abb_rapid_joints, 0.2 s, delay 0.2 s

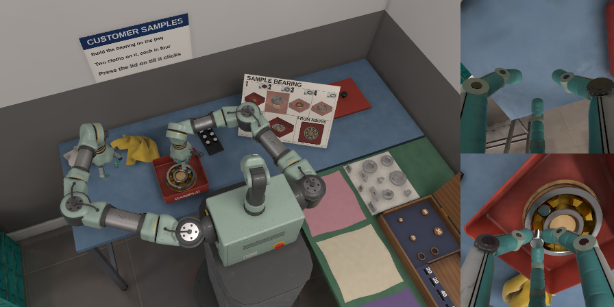R joints 95 -8 -100 76 -113 97 124, 461 138 73, 0 -1 -100, -35 94 -1, 14, tips 0 -15 146, 13 7 145, -13 8 146. L joints 110 64 -105 91 -119 114 -94, 485 438 165, 0 0 -100, 12 -99 0, 45, tips 0 30 147, 27 -15 146, -26 -15 147. Torso joints 306. Base. Camera -448 269 1560, 50 -19 -84, -35 -94 1
T_ROB_R: MoveAbsJ [94.8,-8.5,-100.4,76.4,-112.6,96.5,124.2], vmax, fine, tool0;
T_ROB_R: g_MoveTo 14.0;
T_ROB_R: Set_thumb [0.0,-15.3,145.6];
T_ROB_R: Set_index [12.7,7.5,145.0];
T_ROB_R: Set_middle [-12.7,7.9,145.6];
T_ROB_L: MoveAbsJ [109.8,63.8,-104.7,91.4,-119.2,113.7,-93.9], vmax, fine, tool0;
T_ROB_L: g_MoveTo 44.6;
T_ROB_L: Set_thumb [0.0,30.2,146.9];
T_ROB_L: Set_index [26.6,-15.4,146.5];
T_ROB_L: Set_middle [-26.2,-14.6,146.7];
Set_torso [305.9];
Set_base [0.0,0.0,0.0];

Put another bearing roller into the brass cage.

T_ROB_R: MoveAbsJ [93.3,-8.6,-101.0,76.2,-113.4,95.4,124.8], vmax, fine, tool0;
T_ROB_R: g_MoveTo 0.0;
T_ROB_R: Set_thumb [0.0,-11.2,143.6];
T_ROB_R: Set_index [8.7,5.2,142.9];
T_ROB_R: Set_middle [-7.7,4.6,143.2];
T_ROB_L: MoveAbsJ [109.8,63.9,-104.7,91.5,-119.2,113.7,-93.9], vmax, fine, tool0;
T_ROB_L: g_MoveTo 44.3;
T_ROB_L: Set_thumb [0.0,30.2,147.0];
T_ROB_L: Set_index [26.4,-15.5,146.5];
T_ROB_L: Set_middle [-26.6,-14.7,146.8];
